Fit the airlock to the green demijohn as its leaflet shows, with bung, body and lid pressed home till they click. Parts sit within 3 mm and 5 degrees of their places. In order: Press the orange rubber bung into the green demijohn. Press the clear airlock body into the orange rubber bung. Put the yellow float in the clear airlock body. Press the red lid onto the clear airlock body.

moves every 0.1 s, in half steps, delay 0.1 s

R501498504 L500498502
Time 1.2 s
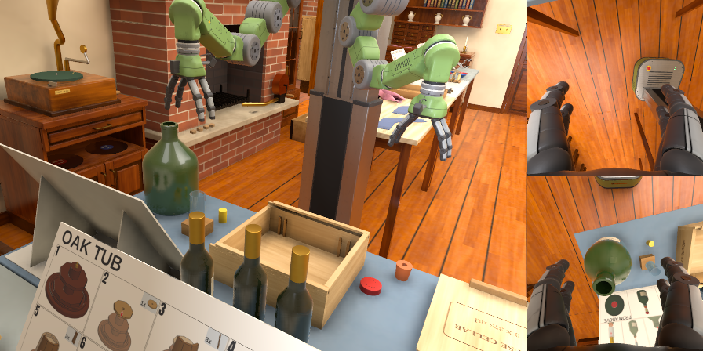C524 R454572518500600500574500433126t518426647i518574647m482574647r482426647e486537582 L614587510500600500426500567126t518574647i518426647m482426647r482574647e592550580

B504503497
B514509488
L500500500 B527516477
B537522469
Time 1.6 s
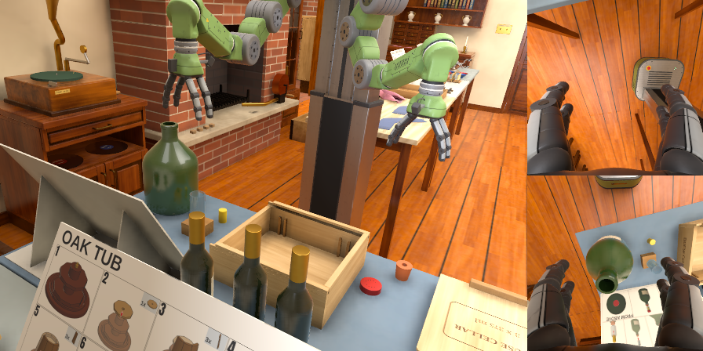C524 R451571518500600499573500431126t518426647i518574647m482574647r482426647e485537581 L611586506500600499427500569126t518574647i518426647m482426647r482574647e591550576

B542524466
B540524468
B532519474
B519512484
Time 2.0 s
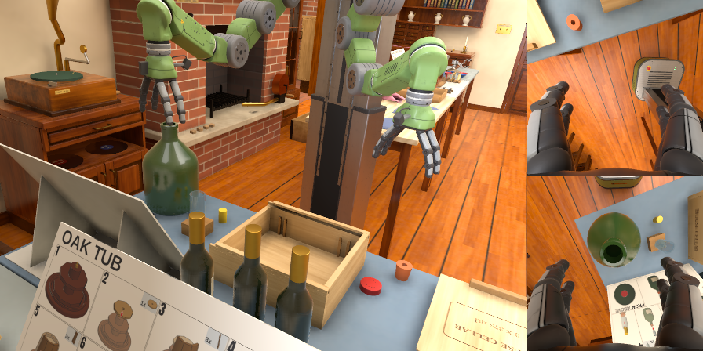C524 R436573507500600501566500425126t518426647i518574647m482574647r482426647e477537570 L594588480501600501434500575126t518574647i518426647m482426647r482574647e582550556

hold
hold
hold
hold
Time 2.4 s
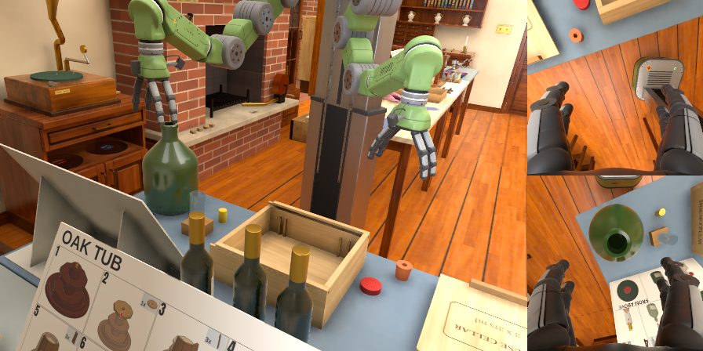C524 R433572508500600500564500423126t518426647i518574647m482574647r482426647e474538567 L591586479500600500436500577126t518574647i518426647m482426647r482574647e578550551

hold
hold
hold
hold
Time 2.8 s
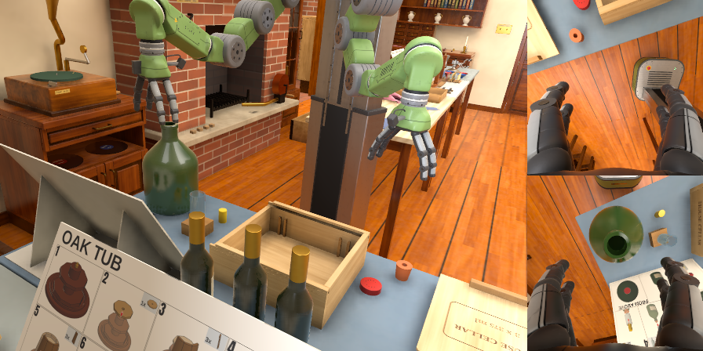C524 R433573507500600500564500423126t518426647i518574647m482574647r482426647e474537567 L591587478500600500436500576126t518574647i518426647m482426647r482574647e579550550

hold
hold
hold
hold
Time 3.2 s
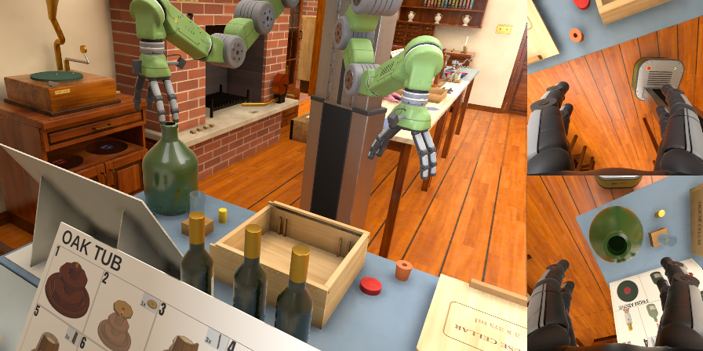C524 R434572508500600500564500423126t518426647i518574647m482574647r482426647e474537567 L591587479500600500436500576126t518574647i518426647m482426647r482574647e579550550

hold
hold
hold
Re500496500
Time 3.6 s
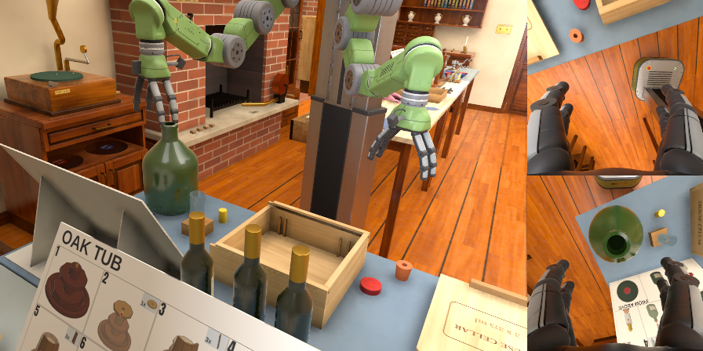C524 R433572507500600500564500423126t518426647i518574647m482574647r482426647e474537567 L591587478500600500436500577126t518574647i518426647m482426647r482574647e579550550

hold
hold
hold
Re505470507
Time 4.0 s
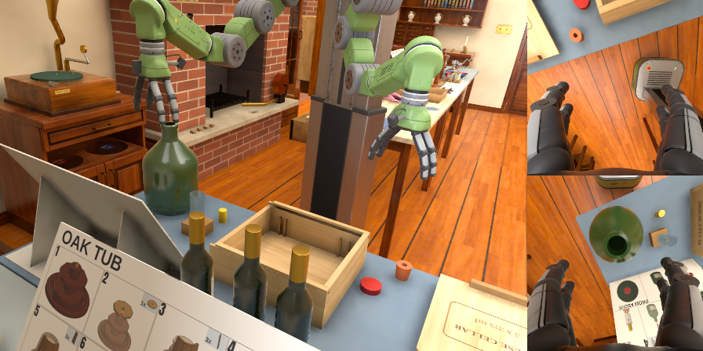C524 R434572508500600500564500423126t518426647i518574647m482574647r482426647e475537567 L591587478500600500436500576126t518574647i518426647m482426647r482574647e579550550

Re507462509
Re506456511
Re508448513
Re510440516
Re512430518
Re513420520
R503498505e515412522 L500500500t500498500i500502500m500502500r500498500
R514496518 L500508488500508500500t500492500i500508500m500508500r500492500
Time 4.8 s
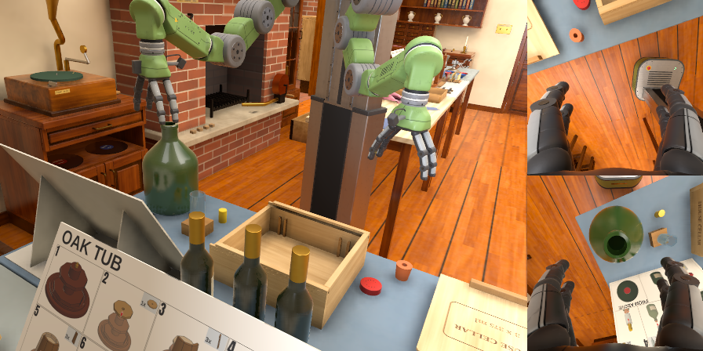C524 R433572508500600500564500423126t518426647i518574647m482574647r482426647e475537567 L591587478500600500436500576126t518574647i518426647m482426647r482574647e579550550

R525496534 L498518473500516500500t500488500i500512500m500512500r500488500
R537498550 L498530457500522500500t500489500i500511500m500511500r500489500
R547500563 L498540445498526500500t500492500i500511500m500511500r500489500
R551504578 L497546437498532500500t500494500i500511500m500511500r500489500
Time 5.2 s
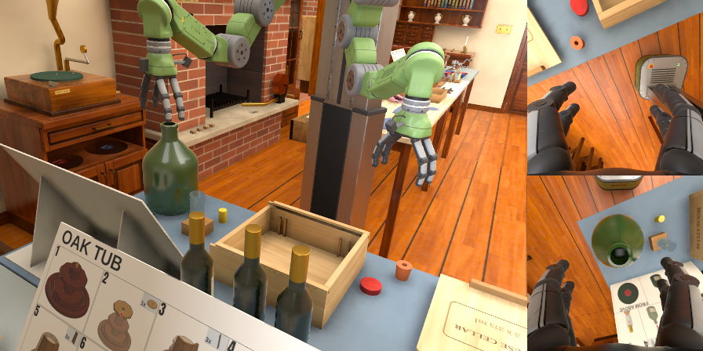C524 R438572513499600499564499423126t518426647i518574647m482574647r482426647e479538573 L591591472500600501444499583109t518562647i518438647m482438647r482562647e579550545

R552504588 L497550435498536502500t500495500i500511500m500511500r500489500
R545510593e554424589 L498554433498536502500t500495500i500511500m500511500r500489500e507550436
R548522616e560442602 L500556431496536499500t500493500i500511500m500511500r500489500e507556436
R553536651e576458634 L502560428496538499500t500492500i500511500m500511500r500489500e507538440
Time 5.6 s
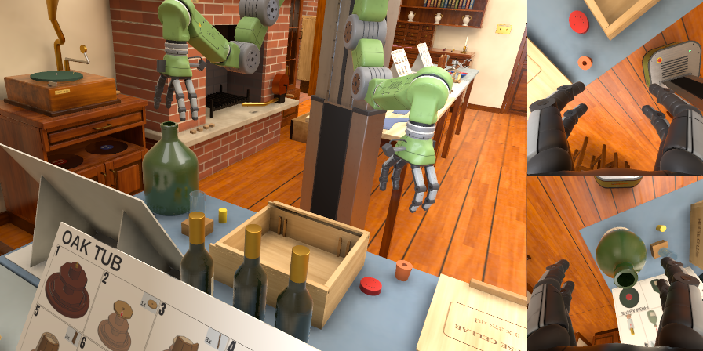C524 R444574522497600495564498423126t518426647i518574647m482574647r482426647e485544582 L590602459500600502465498594089t518555647i518450647m482450647r482550647e581553533

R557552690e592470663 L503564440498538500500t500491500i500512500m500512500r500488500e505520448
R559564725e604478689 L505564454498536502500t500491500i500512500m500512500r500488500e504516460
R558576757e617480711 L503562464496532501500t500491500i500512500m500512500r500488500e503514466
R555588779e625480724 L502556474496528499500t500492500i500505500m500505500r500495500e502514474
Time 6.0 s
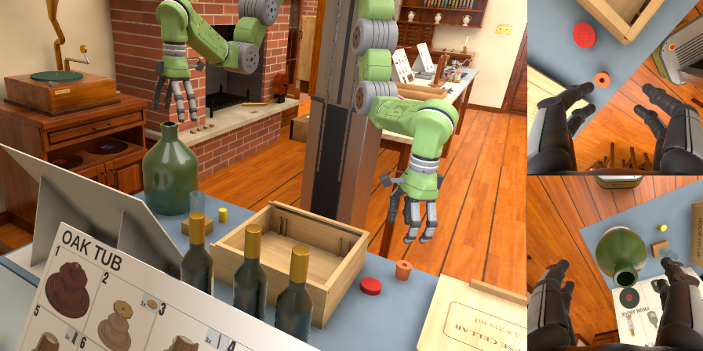C524 R443574521497600495564499423126t518426647i518574647m482574647r482426647e485544582 L591616445500600501492499600065t518545647i518464647m482464647r482536647e582557521

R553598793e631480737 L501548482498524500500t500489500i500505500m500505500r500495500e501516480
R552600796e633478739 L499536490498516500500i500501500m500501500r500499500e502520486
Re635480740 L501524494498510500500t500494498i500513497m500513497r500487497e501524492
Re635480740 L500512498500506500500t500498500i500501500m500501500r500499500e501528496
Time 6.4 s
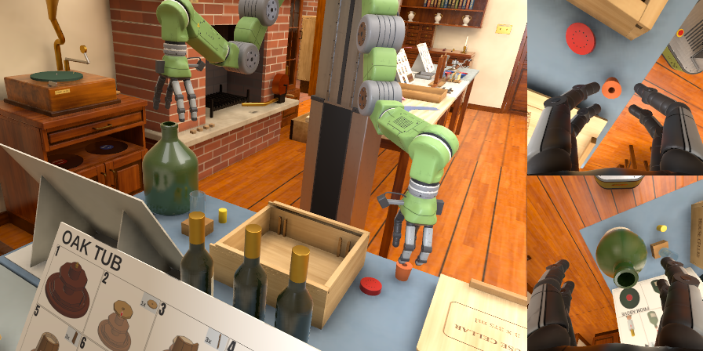C524 R443574521497600495564498423126t518426647i518574647m482574647r482426647e485544582 L591627440501600500510500600046t518533647i518471647m482471647r482529647e582556516

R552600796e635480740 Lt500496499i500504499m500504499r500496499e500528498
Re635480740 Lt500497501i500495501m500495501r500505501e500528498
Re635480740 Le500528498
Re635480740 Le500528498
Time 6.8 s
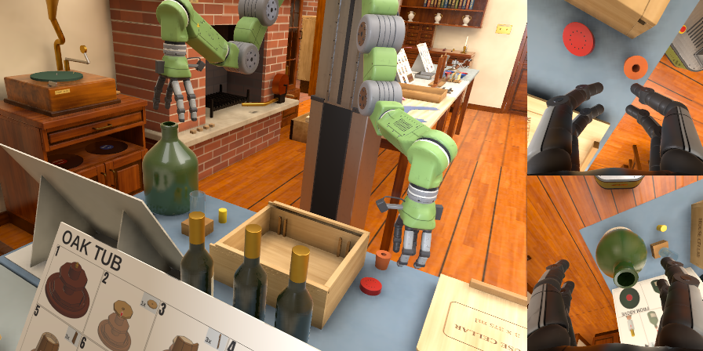C524 R443574521497600495564498423126t518426647i518574647m482574647r482426647e485544582 L591629440501600500512500599037t518528646i518475646m482475646r482525646e582556516

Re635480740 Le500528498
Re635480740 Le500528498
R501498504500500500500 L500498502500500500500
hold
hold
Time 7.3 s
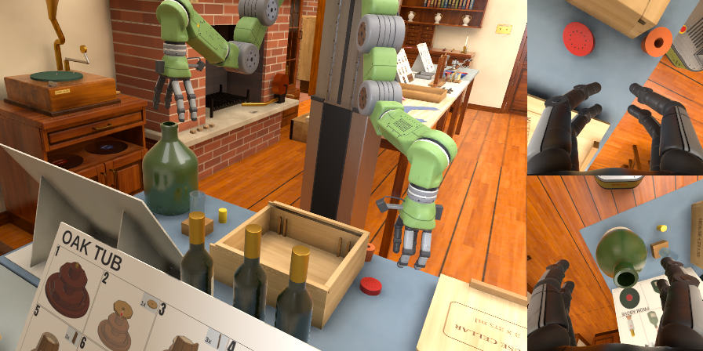C524 R443574521497600495564498423126t518426647i518574647m482574647r482426647e485544582 L591629440501600500512500599040t518528647i518472647m482472647r482528647e582556516

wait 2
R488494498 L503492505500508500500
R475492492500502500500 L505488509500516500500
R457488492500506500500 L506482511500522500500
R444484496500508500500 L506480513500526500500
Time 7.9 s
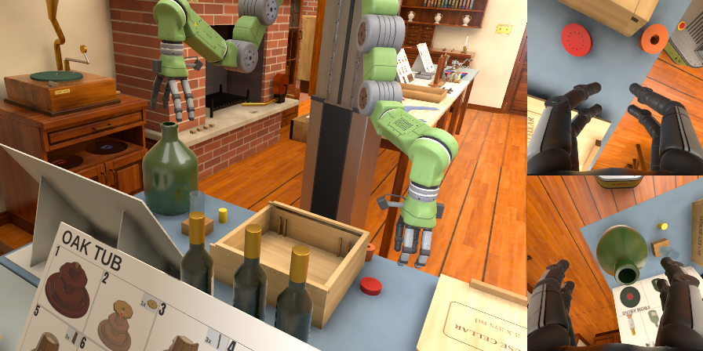C524 R441574520497600496564499423126t518426647i518574647m482574647r482426647e483542581 L591627440501600500518500598040t518528647i518472647m482472647r482528647e582556517

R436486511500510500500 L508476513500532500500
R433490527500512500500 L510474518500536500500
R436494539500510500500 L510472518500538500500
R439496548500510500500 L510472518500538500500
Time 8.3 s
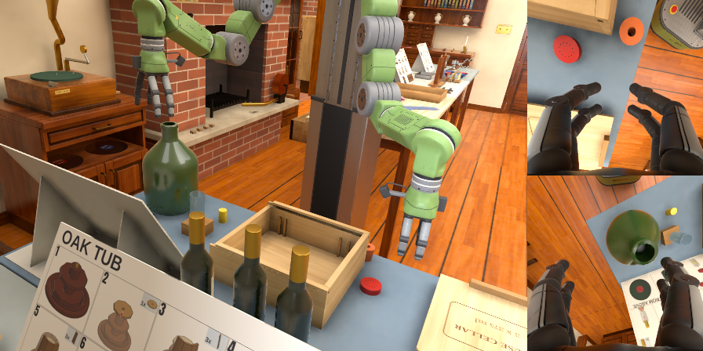C524 R427572521498600497558499418126t518426647i518574647m482574647r482426647e475536579 L593623443500600499540500591040t518528647i518472647m482472647r482528647e583558520

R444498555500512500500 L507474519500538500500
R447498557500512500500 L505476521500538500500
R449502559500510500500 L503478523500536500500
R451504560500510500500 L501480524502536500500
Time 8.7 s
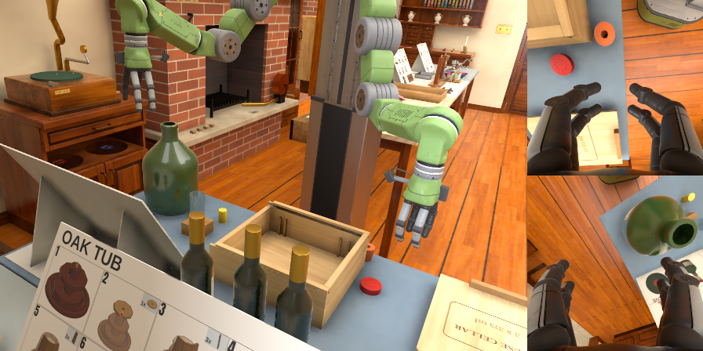C524 R414571532498600497551499414126t518426647i518574647m482574647r482426647e469535583 L595617446500600499565501576040t518528647i518472647m482472647r482528647e583559523

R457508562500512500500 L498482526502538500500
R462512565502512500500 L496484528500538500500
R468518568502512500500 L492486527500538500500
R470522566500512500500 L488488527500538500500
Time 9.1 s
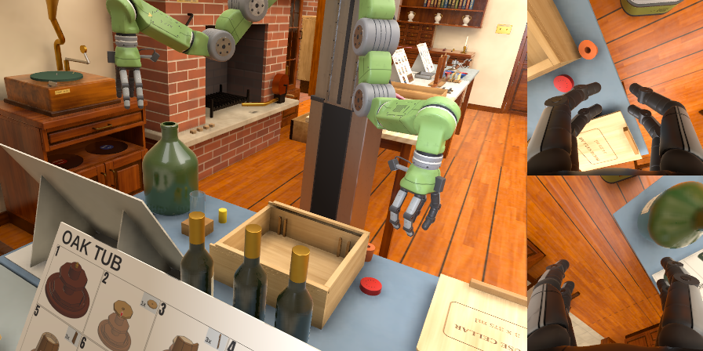C524 R405574545498600498544499410126t518426647i518574647m482574647r482426647e465536589 L594614451500600499584501555040t518528647i518472647m482472647r482528647e582560528

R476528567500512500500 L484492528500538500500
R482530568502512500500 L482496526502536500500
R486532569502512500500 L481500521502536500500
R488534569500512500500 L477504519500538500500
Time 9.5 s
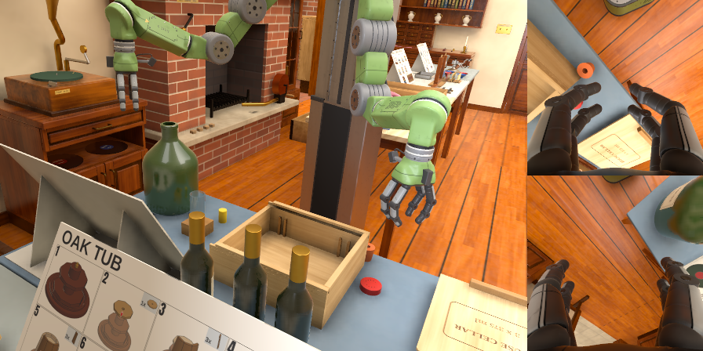C524 R399580559499600498535499406126t518426647i518574647m482574647r482426647e464540597 L591612457500600499596501529040t518528647i518472647m482472647r482528647e581561533

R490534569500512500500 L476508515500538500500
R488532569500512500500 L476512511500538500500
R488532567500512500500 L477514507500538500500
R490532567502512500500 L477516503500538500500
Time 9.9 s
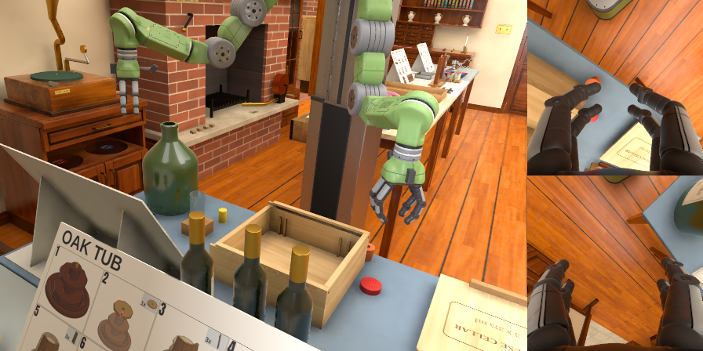C524 R396587574499600498527499404126t518426647i518574647m482574647r482426647e466544604 L586614460500600499600500501040t518528647i518472647m482472647r482528647e580562536

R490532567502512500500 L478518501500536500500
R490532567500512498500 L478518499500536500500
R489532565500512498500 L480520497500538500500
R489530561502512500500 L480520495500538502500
